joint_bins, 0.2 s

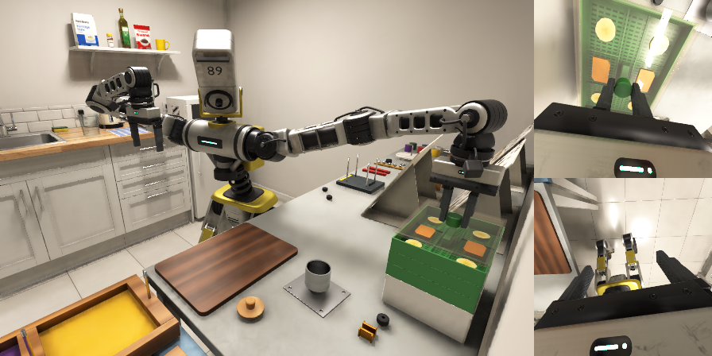R joints 122 37 -78 118 -51 104 -92, 281 -111 262, 0 0 -100, 0 -100 0, 110. L joints 20 109 -24 39 -77 102 -68, 172 752 202, 0 0 -100, -19 -98 0, 29. Torso joints 350. Base. Camera 830 714 486, -79 -51 -35, -55 84 0

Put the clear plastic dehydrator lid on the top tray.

128 128 128 128 128 128 128 255 134 127 124 129 128 128 126 2 128 128 128 128
